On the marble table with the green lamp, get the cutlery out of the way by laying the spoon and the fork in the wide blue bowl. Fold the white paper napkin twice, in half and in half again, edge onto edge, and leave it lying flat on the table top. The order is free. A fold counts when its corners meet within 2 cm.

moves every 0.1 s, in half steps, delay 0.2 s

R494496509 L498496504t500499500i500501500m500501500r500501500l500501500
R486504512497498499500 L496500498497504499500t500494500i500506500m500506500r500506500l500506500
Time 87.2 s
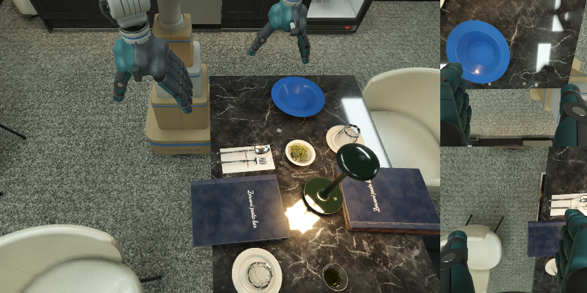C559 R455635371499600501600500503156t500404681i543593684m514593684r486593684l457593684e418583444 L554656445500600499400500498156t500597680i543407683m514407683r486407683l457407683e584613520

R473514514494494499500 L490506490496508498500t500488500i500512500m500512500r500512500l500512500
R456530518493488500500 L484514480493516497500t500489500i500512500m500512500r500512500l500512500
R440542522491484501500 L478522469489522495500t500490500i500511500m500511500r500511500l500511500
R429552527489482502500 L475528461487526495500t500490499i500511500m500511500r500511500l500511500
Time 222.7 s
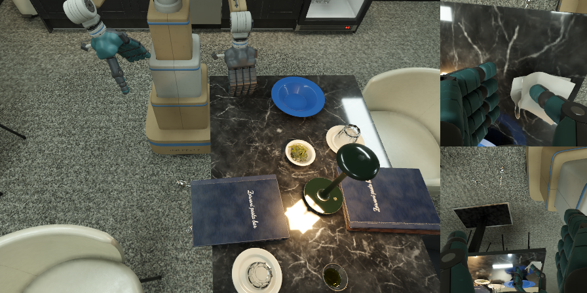C559 R413689451537593496512499599156t500404681i543593684m514593684r486593684l457593684e391630536 L524712454505596472484528595053t500541680i543462684m514462684r486462684l457462684e512628553

L499496503500502500500
L502494506506512501500
L506490513511522502500t500501500i500498500m500498500r500498500l500498500
L506490515514522503500
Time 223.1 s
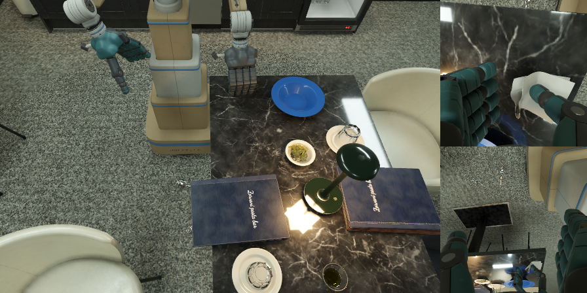C559 R413688451537593496512499599156t500404681i543593684m514593684r486593684l457593684e391630536 L524711454504596473486528595053t500541680i543462684m514462684r486462684l457462684e512628553

L504492517511518502500t500502500i500498500m500498500r500498500l500498500
L501494516506512501500t500503500i500498500m500498500r500498500l500498500
L499496516503504501500
L499498516t500504500i500496500m500496500r500496500l500496500
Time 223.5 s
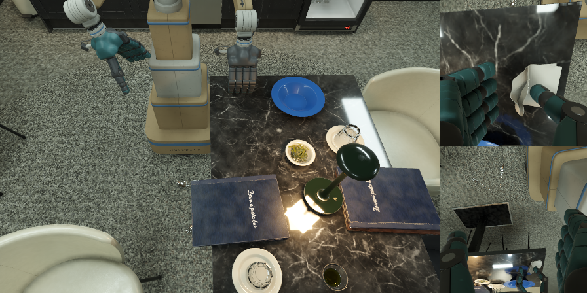C559 R413689451537593496512499599156t500404681i543593684m514593684r486593684l457593684e391630536 L525710457500598480500520598056t500542680i543460684m514460684r486460684l457460684e517628551

L499498516t500502500i500498500m500498500r500498500l500498500
L499498516t500505500i500495500m500495500r500495500l500495500
L499498516t500503500i500498500m500498500r500498500l500498500
L498502511497500499500t500507500i500494500m500494500r500494500l500494500
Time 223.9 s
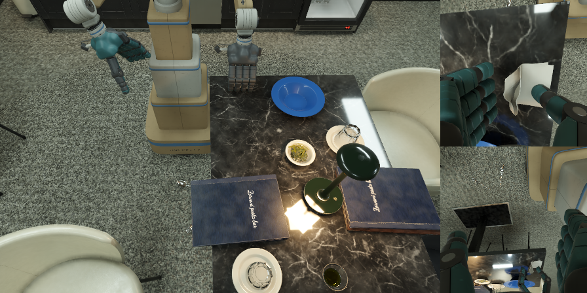C559 R413688451537593496512499599156t500404681i543593684m514593684r486593684l457593684e391630536 L525710461499598481501519598061t500545680i543457684m514457684r486457684l457457684e517627553

L498508508492500498500
L500510507489500498500
L499510506488500501500
L498504504
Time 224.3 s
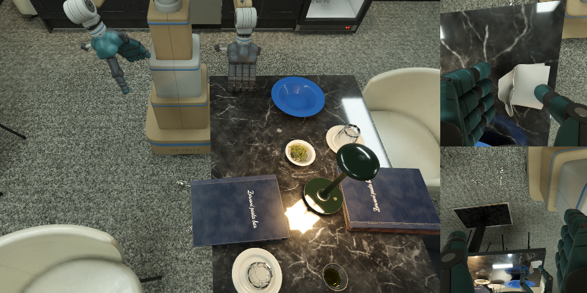C559 R413689451537593496512499599156t500404681i543593684m514593684r486593684l457593684e391630536 L525712463500597478501522597072t500550680i543452684m514452684r486452684l457452684e516627557

hold
hold
Lt500502501
L499504503497500499500
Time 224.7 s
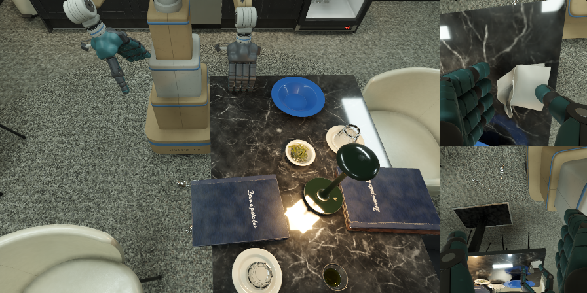C559 R413689451537593496512499599156t500404681i543593684m514593684r486593684l457593684e391630535 L525712463500597474501526597073t500551680i543451684m514451684r486451684l457451684e516626559

L499502503
L502492506494504499500t500503501
L506480508491508501500t500502501i500501500m500501500r500501500l500501500
L507472510488508501500
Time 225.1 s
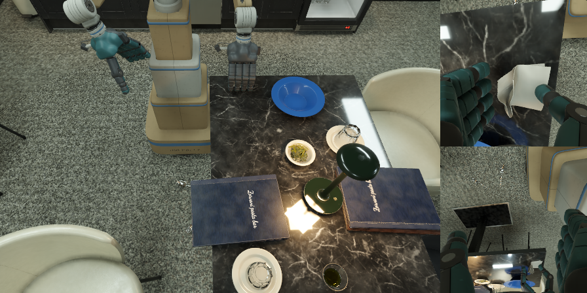C559 R413689451537593496512499599156t500404681i543593684m514593684r486593684l457593684e391630535 L525712463500597474501526597073t500551680i543451684m514451684r486451684l457451684e515626559

L505470511486504500500t500498500i500502500m500502500r500502500l500502500
L501474512486502500500i500501500m500501500r500501500l500501500
L500476514486500500500t500493499i500503500m500503500r500503500l500503500
L497476514486500500500t500496500i500504500m500504500r500504500l500504500
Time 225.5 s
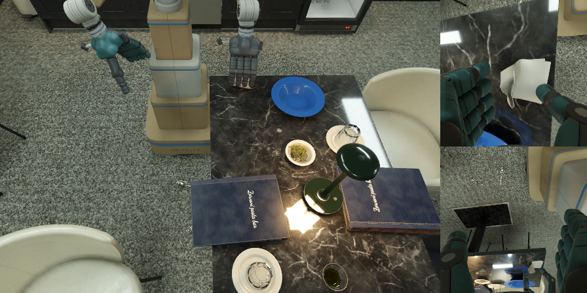C559 R414688451537593496512499599156t500404681i543593684m514593684r486593684l457593684e391630535 L527707465498594466506534594074t500552681i543452684m514452684r486452684l457452684e517624566

L499476513486500500500t500498500i500501500m500501500r500501500l500501500
L500482510488500501500t500492499i500504500m500504500r500504500l500504500
L500490510491500501500t500496500i500504500m500504500r500504500l500504500
L498496508493500500500t500495500i500505500m500505500r500505500l500505500
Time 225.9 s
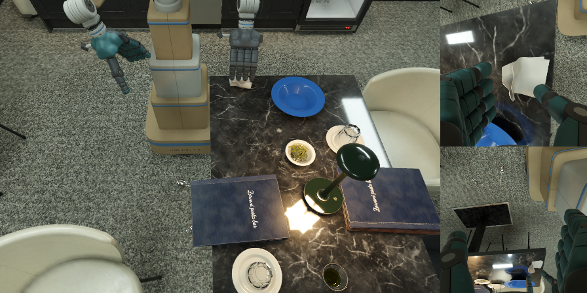C559 R413688451537593496512499599156t500404681i543593684m514593684r486593684l457593684e391630535 L527702467498590456506544590067t500548681i543455684m514455684r486455684l457455684e517620574

L498498508494500499500t500495500i500505500m500505500r500505500l500505500
L498498508496500501500t500495500i500505500m500505500r500505500l500505500
L498496508496500501500t500495500i500505500m500505500r500505500l500505500
L498496508496500501500t500495500i500506500m500506500r500506500l500506500
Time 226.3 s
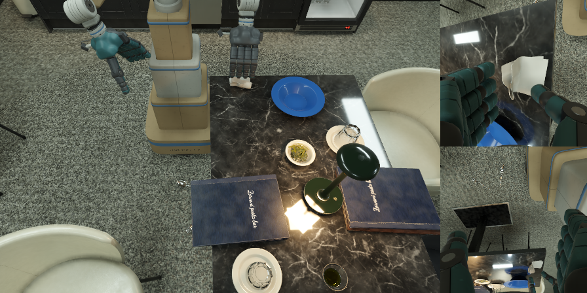C559 R413688451537593496512499599156t500404681i543593684m514593684r486593684l457593684e391630535 L527702469497588452505548588056t500543680i543460684m514460684r486460684l457460684e516619578

L498496508494500499500t500495500i500506500m500506500r500506500l500506500
L498498508494500499500t500495500i500505500m500505500r500505500l500505500
L498498508496500501500t500495500i500506500m500506500r500506500l500506500
L498498508496500501500t500495500
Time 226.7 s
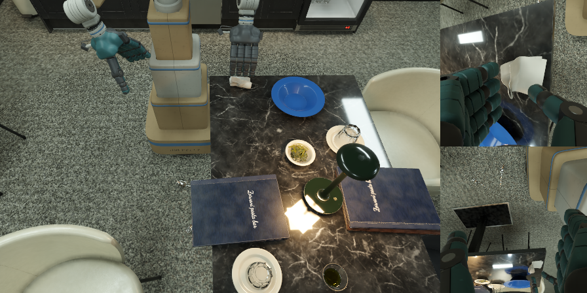C559 R413688451537593496512499599156t500404681i543593684m514593684r486593684l457593684e391630535 L527702470497586449505551586045t500538680i543467684m514467684r486467684l457467684e516617580

L500498507496500501500t500495500i500505500m500505500r500505500l500505500
L498500508496500501500t500495500i500504500m500504500r500504500l500504500
L500500507496500501500t500495500i500505500m500505500r500505500l500505500
L499506506t500495500i500504500m500504500r500504500l500504500
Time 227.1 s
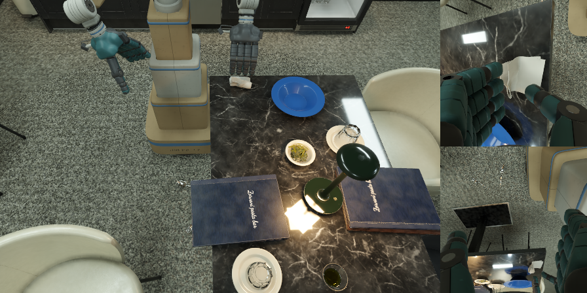C559 R413688451537593496512499599156t500404681i543593684m514593684r486593684l457593684e391630535 L527702471497584446505554584034t500533680i543473684m514473684r486473684l457473684e515616583

L498510504497500499500t500495500i500505500m500505500r500505500l500505500
L498510504t500495500
L498510504t500495500i500505500m500505500r500505500l500505500
L498514504t500495500
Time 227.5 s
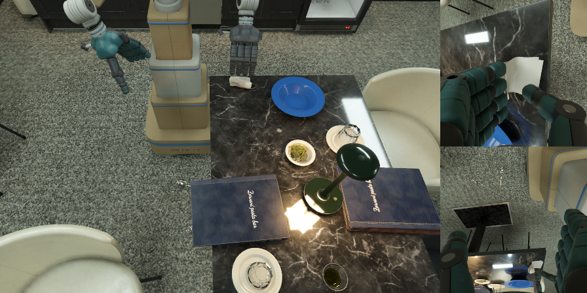C559 R413688451537593496512499599156t500404681i543593684m514593684r486593684l457593684e391630535 L527704472496583445505556583023t500528680i543478684m514478684r486478684l457478684e515616583

L498518504t500495500i500505500m500505500r500505500l500505500
L498524501504500499500t500495500
L498528501507500500500t500495500i500503500m500503500r500503500l500503500
L498522501t500498500i500501500m500501500r500501500l500501500
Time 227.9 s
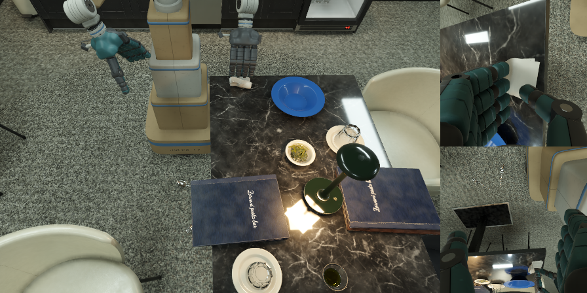C559 R413688451537593496512499599156t500404681i543593684m514593684r486593684l457593684e391630535 L527708472496583445505555583013t500523680i543483684m514483684r486483684l457483684e515616582

L498514501t500496498i500503499m500503499r500503499l500503499
L498510501t500499500i500501500m500501500r500501500l500501500
L498510501t500498500
L499506503t500496499i500501500m500501500r500501500l500501500
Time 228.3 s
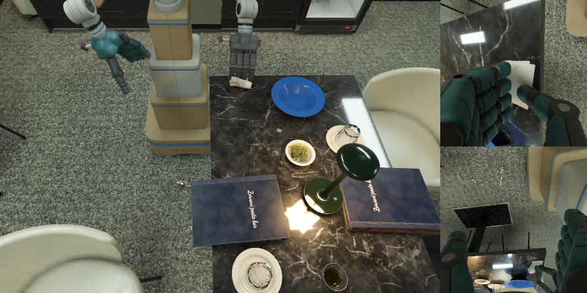C559 R413688451537593496512499599156t500404681i543593684m514593684r486593684l457593684e391630535 L527713472496585447505553585007t500519680i543486683m514486683r486486683l457486683e515618579

Lt500494498i500503499m500503499r500503499l500503499
Lt500502502i500499500m500499500r500499500l500499500
Lt500504503i500499500m500499500r500499500l500499500
L498498501t500506503
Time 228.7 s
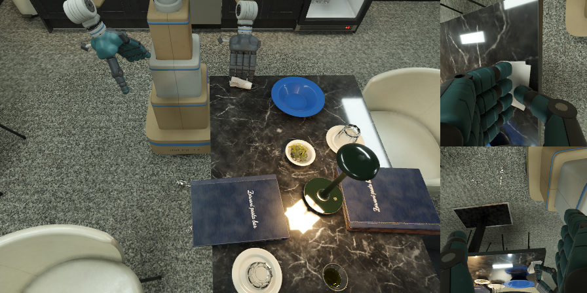C559 R413689451537593496512499599156t500404681i543593684m514593684r486593684l457593684e391630535 L527715472496585447505553585000t500513678i543488683m514488683r486488683l457488683e515618579

Lt500506503
Lt500506503
L497500499502500499500t500507503
L498500497504500499500t500509503i500498500m500498500r500498500l500498500
L499500496507500500500t500510502i500497500m500497500r500497500l500497500
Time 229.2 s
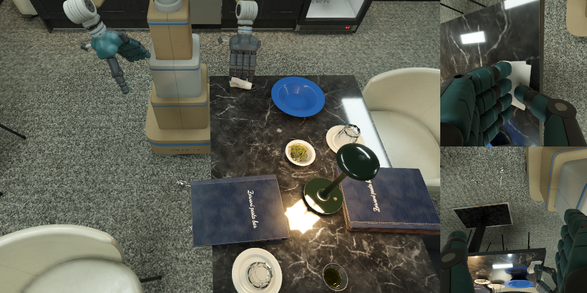C559 R413688451537593496512499599156t500404681i543593684m514593684r486593684l457593684e391630535 L527714472497585447505553585002t500515680i543486683m514486683r486486683l457486683e515618579

L499500496507502500500t500510502i500498500m500498500r500498500l500498500
L499500496507502500500t500513502i500496500m500496500r500496500l500496500
L499500496507500500500i500498500m500498500r500498500l500498500
L499502496507500500500t500515502i500495500m500495500r500495500l500495500
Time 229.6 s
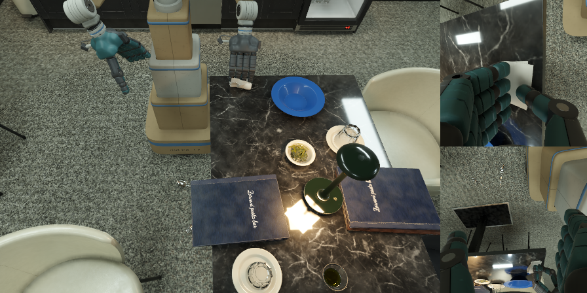C559 R413689451537593496512499599156t500404681i543593684m514593684r486593684l457593684e390630535 L527714471496587451506549587009t500518680i543484683m514484683r486484683l457484683e515619577

L498502497509502499500t500512502i500498500m500498500r500498500l500498500
L498504497512502499500t500516501i500494500m500494500r500494500l500494500
L498506494514500500500t500513501i500497500m500497500r500497500l500497500
L498506494516500499500t500517501i500494500m500494500r500494500l500494500
